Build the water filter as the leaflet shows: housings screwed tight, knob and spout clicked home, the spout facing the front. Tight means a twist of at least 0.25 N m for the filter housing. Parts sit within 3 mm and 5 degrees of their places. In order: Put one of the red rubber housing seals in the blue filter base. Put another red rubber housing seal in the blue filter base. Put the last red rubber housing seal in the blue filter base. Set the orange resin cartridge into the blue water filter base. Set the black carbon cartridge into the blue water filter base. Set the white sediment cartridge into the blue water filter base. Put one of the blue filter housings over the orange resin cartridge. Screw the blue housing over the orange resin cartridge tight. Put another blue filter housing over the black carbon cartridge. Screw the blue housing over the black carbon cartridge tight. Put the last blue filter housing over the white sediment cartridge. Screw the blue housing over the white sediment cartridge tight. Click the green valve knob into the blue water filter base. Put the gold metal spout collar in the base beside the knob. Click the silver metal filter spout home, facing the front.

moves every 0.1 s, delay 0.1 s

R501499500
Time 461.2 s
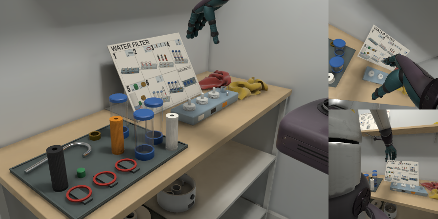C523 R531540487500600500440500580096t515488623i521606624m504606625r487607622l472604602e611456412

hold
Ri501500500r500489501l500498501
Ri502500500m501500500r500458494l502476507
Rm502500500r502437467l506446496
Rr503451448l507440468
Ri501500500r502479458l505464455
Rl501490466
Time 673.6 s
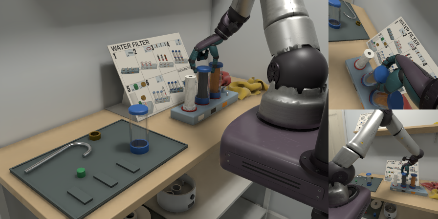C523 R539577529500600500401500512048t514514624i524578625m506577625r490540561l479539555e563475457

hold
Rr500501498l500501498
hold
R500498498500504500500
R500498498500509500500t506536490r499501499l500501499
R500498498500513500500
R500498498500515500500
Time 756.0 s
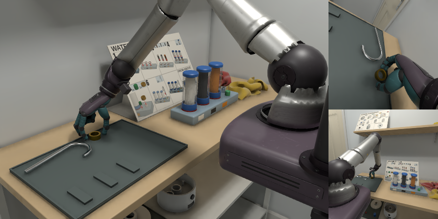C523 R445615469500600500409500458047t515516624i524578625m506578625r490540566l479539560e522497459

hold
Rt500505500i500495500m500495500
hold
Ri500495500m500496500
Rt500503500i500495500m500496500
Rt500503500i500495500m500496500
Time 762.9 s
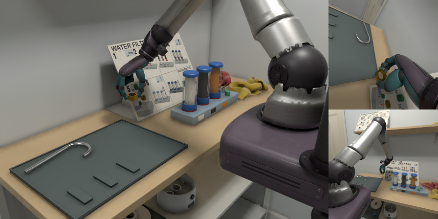C523 R475590499499600500403499474030t515522625i525568626m506566625r490542556l478541551e545481458

R553472548500506499500i497488497
R554473548500507499500t502519496m500494498
R554474548500507500500t502519495
R556476547500508500500
R557478547500509500500e518504509
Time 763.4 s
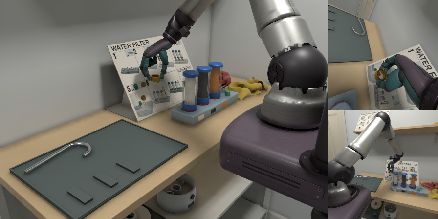C523 R495579518499600500402499482030t515522625i524568626m506566625r490543556l478541551e554479460

R558481546500510500500
R558482546500511500500
R559484545500511500500
R560486545500512500500
R561488543500511499500
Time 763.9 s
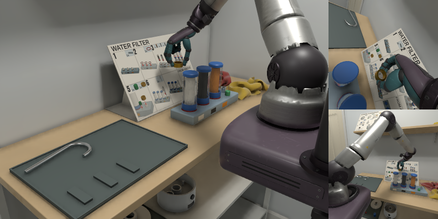C523 R516571537499600500400499495030t515522624i524568626m506566625r490543556l478541551e562481464

R563490542500512499500
R564493540500511500500
R565498538500511500500
R565508533500510500500
R563521527500509500500
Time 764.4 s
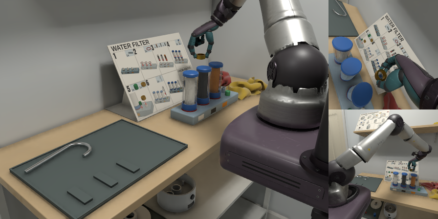C523 R540568554499600500401499510030t515522624i524568626m506566625r490543556l478541551e571488471

R556537518500507500500e521528518
R547550510501506500500
R536560502
R527563497
R519558494
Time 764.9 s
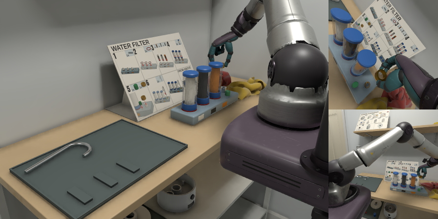C523 R561582562499600500402499520030t515522624i524568626m506566625r490543556l478541551e579499479

R513548494500501500500t501518496
R508531495
R504516497
R501506497
hold
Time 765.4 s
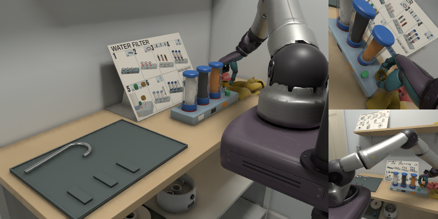C523 R567600561499600500402499521030t515522624i524568626m506566625r490543556l478541551e583506482

hold
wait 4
R499498498
hold
hold
hold
